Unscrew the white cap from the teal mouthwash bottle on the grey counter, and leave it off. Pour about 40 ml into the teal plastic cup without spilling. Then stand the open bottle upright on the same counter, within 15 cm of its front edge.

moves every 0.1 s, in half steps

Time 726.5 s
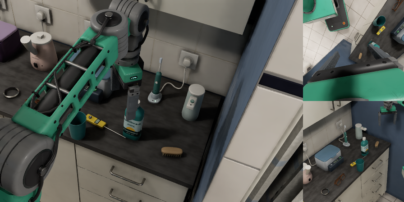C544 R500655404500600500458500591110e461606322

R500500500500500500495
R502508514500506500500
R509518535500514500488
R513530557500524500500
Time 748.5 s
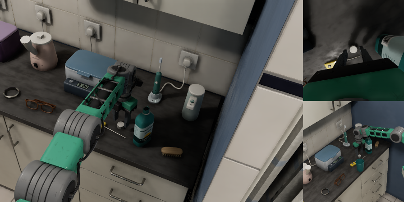C544 R499745466501600503583501445046e474657378

R496430466523502493512
R494438454531502491500
R492444448534502489504
R492450448536502489500
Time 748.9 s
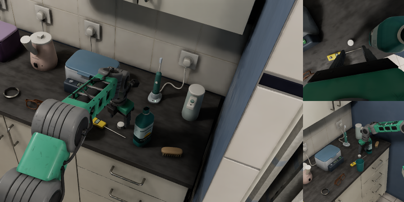C544 R497733457508597525583508445062e470632361

R492450448536502489504
R494450447537500491500
R494448447536500489504
R496454453536502487500
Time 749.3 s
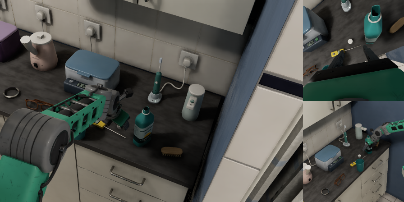C544 R496724447514587546583515447070e464617339

R500464460533506486504
R509482474530510480500
R519498488526512475503
R525508499523514472500
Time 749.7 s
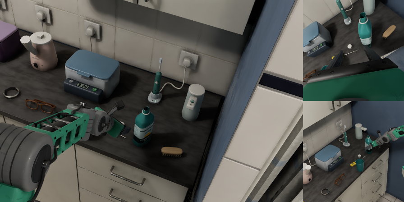C544 R499719441531570564582514445077e459614327

R527512500520516471503
R525512501520518471500
R525512501520518471503
R525512501522518470500
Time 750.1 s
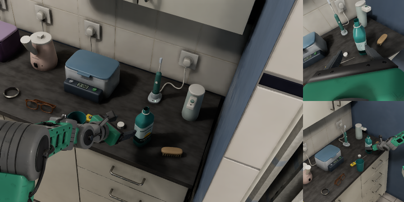C544 R504722441551553568577507437083e457618333

R525512501522516470503
R523510501522516470500
R523508501522518470500
R521510500521516473500
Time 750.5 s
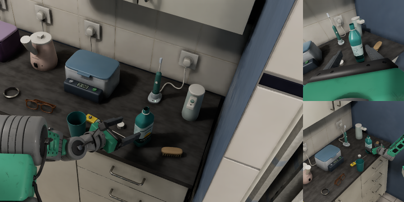C544 R509724441567531568571502429086e452629346

R518510498518514476504
R516506497514512479500
R512504498514510483500
R506504498509506489500
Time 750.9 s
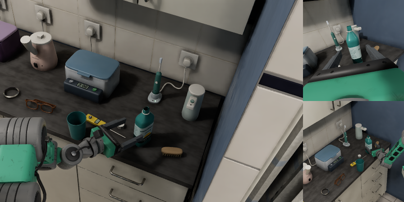C544 R511725441574515565566500425090e448642356

Re490506541
hold
Re495490525
hold
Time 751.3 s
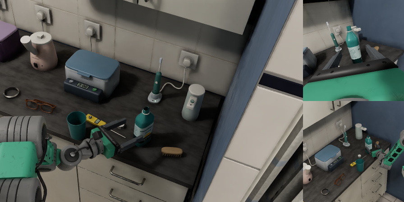C544 R512725441575514565565500424090e447644359

hold
hold
R517502514500500500497
R534506527500500500495
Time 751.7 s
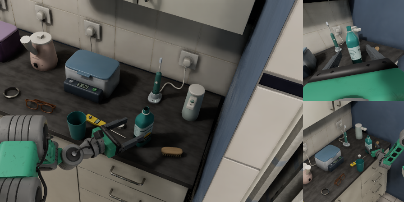C544 R514725443575514564565500424090e448644360

R545508538
R546510540
R543508539500500500488
R539508532500500500483
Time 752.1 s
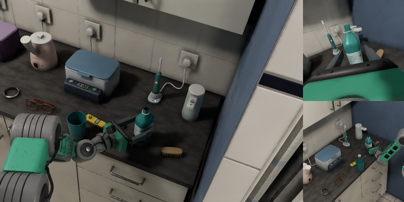C544 R523727451576513564565500424072e454647364

R531504526
R522504518
R512500511
Re504490511
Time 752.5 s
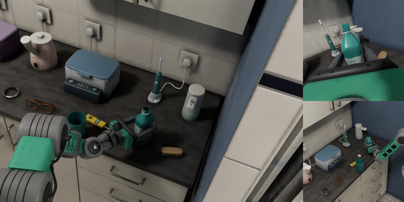C544 R527728454576513564565500424068e457649366

R500500500
R500502500501500502460
R500500500500500500460
R500498500500500500460
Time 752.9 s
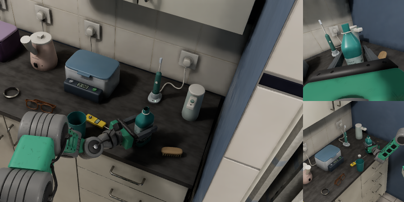C544 R527728454575513564565500424067e457648367

hold
R500500500500500500460
R500500500500500500460
R500500500500500500490
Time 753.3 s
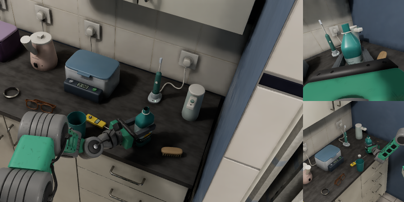C544 R527728454575514564565500424050e457648367

R500500500500500500490
R500498500500500500490
R500492500
R500482500
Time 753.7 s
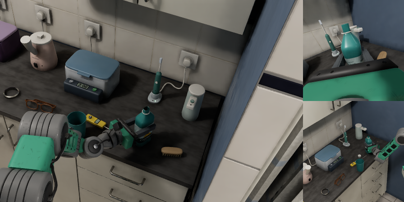C544 R527727454575514564565500424050e457648366

R500466500
R500456500
R500464500
hold
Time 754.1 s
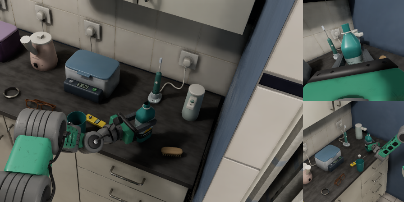C544 R527720454575514564565500424050e457642363

hold
hold
hold
R475500493490496507500
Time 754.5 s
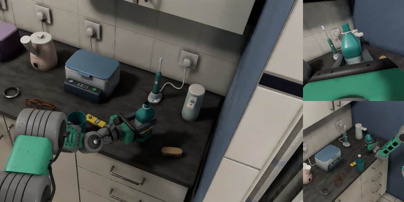C544 R527720454575514564565500424050e457642363

R449502484482492516500
R430498478475488520500
R424502478472486523500
R418504477470486526500
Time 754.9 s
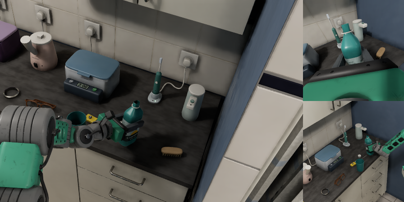C544 R512721450566536566571497430050e454629353

R415504476470486526500
R415502474470486524500
R414504472470486526500
R414506472470486526500
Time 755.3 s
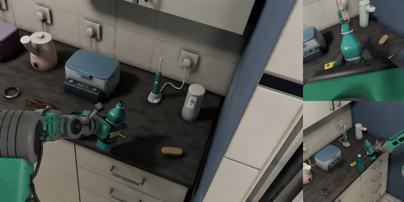C544 R495722444552560562578496438050e453618340

R414508472470484526500
R414514472470484526500
R414516472470486526500
R414516472470486524500
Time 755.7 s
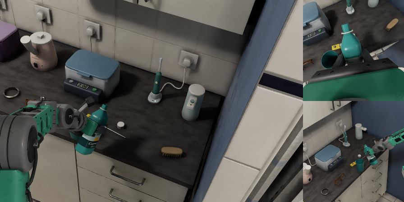C544 R477725439534579552585499447050e452613333

R413518470468484525500
R413518470468486527500
R413518470468486527500
R418516471472486525500
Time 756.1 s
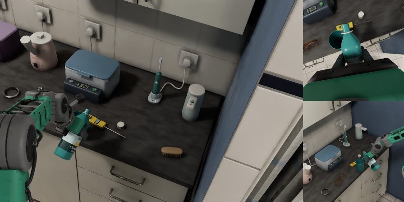C544 R460729432515592536589503455050e452612332

R425514473474486523500
R438512477479490519500
R453508483483492514500
R474504489490496509500
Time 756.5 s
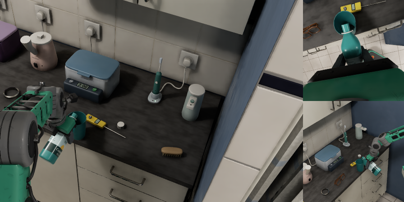C544 R448731428502597524592508461050e452613335

hold
hold
R500500500498500501500
hold
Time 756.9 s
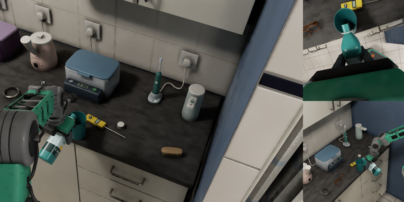C544 R448732428501597523592508461050e452613335

hold
R499498498492500500500
R499498498482500502500
R500500500475500501500
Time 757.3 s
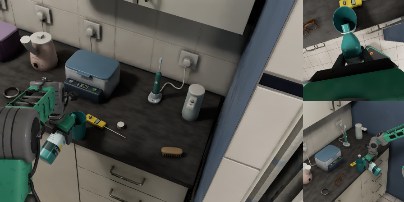C544 R447732428500599515592506460050e452614338

R500498500473498500500
R499496498473498500500
R499494498477500501500
R499492496482502502500
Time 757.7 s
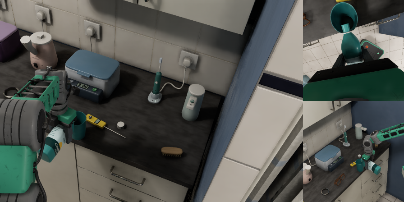C544 R447731428500600497592499460050e452618347

R501490496485500500500
R501490497487500500500
R499494498490500501500
R499494498494500502500
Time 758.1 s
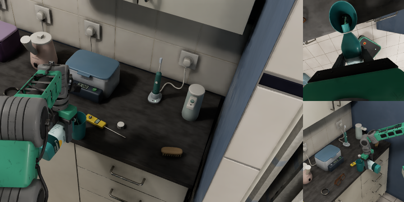C544 R447730427500599489592496460050e452620351

R499494498496500501500
hold
hold
hold
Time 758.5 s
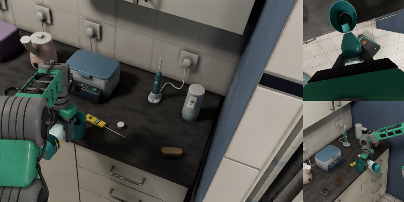C544 R447729427499599488592496460050e452621352

hold
hold
hold
hold
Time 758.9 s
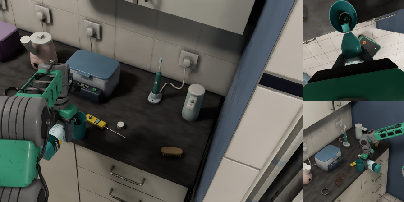C544 R447729427499599488592496460050e452621352

hold
hold
R500498500497500499500
R500496500496500499500
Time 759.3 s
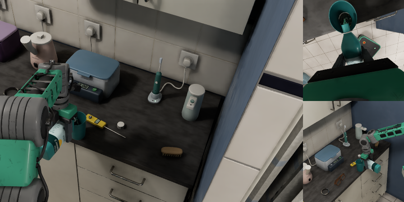C544 R447729427500599487592495460050e452621352

R500496500
R501496497498500501500
R501496497498500501500
hold
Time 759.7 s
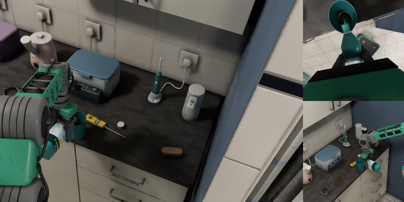C544 R447729427500599486592495460050e452621353

hold
hold
hold
hold
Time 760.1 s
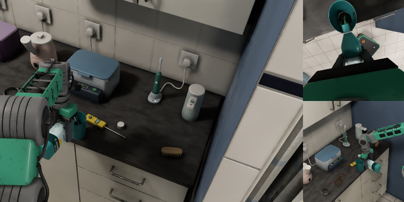C544 R447729427500599485592494460050e452621353

hold
hold
hold
hold
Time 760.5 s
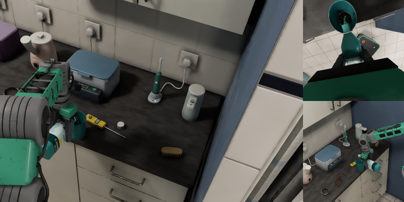C544 R447729427500599485592494460050e452621353

hold
hold
hold
hold
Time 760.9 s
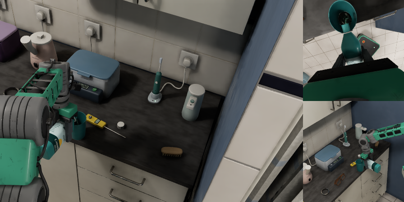C544 R447729427500599485592494460050e452621353

hold
hold
hold
hold
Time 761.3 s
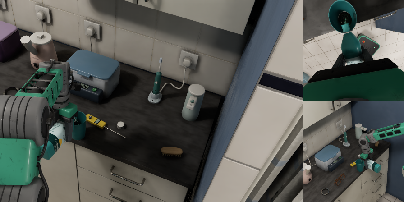C544 R447729427500599485592494460050e452621353

hold
hold
hold
hold
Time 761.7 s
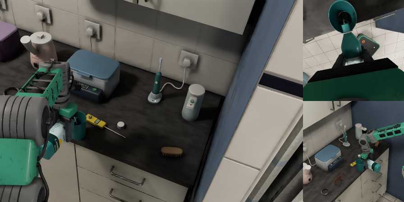C544 R447729427500599485592494460050e452621353

hold
hold
hold
hold
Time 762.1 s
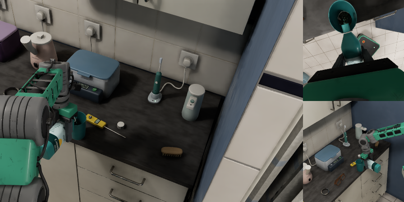C544 R447729427500599485592494460050e452621353

hold
hold
hold
hold
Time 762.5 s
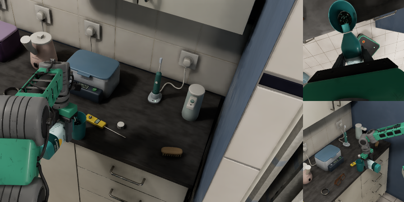C544 R447729427500599485592494460050e452621353

hold
hold
hold
hold
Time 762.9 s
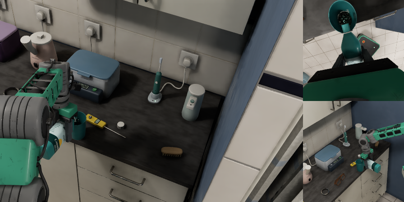C544 R447729427500599485592494460050e452621353

hold
hold
R500498500
R500498500498500501500
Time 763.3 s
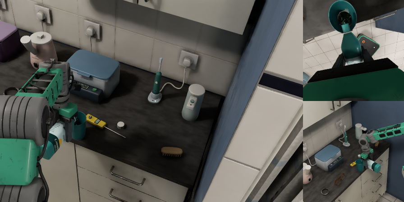C544 R447729427500599485592494460050e452621353

hold
R500498500
hold
hold
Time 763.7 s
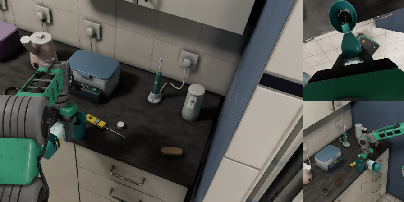C544 R447728427499599485592494460050e452622353

hold
hold
hold
hold
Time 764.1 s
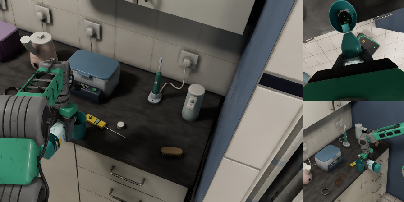C544 R447728427499599485592494460050e452622353

R500506500510500499500
R499512503521500500500
R499514503527500500500
R496512501531498499500
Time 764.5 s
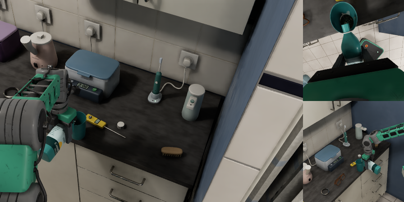C544 R447731428500600499592500460050e452619348

R495508497531498499500
R494502495531498499500
R495496497525498501500
R497494497519500500500
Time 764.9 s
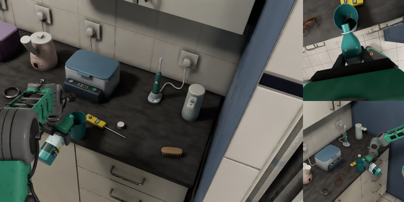C544 R446732427500598518592507462050e452614337

R497492499
hold
hold
hold
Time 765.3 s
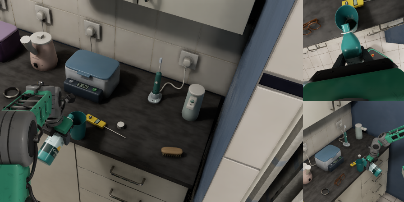C544 R446731427500598522592508462050e452613335

hold
hold
hold
R526494509508504493500
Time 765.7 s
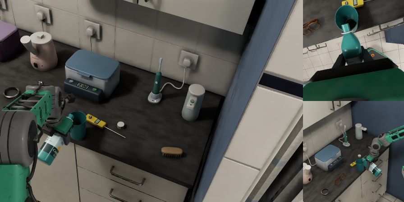C544 R446731427501597523592508462050e452613335

R552488519519508486500
R571484526526510482500
R580482528528512477500
R586480528528514477500
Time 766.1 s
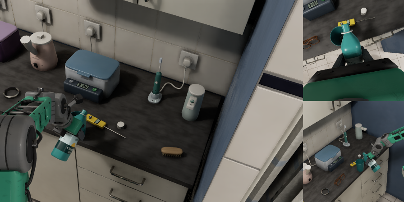C544 R459729432514592537590504457050e452612331

R587478530530514476500
R587478530530514476500
R587476530530516474500
R586478528530516474500
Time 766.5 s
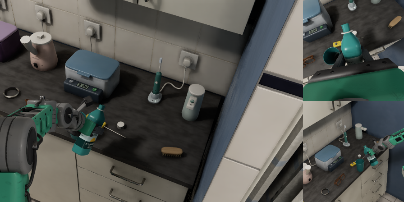C544 R479724439535577554585499447050e452613331

R586478528530514476500
R586484528530514476500
R588488527530516476500
R588492527530516474500
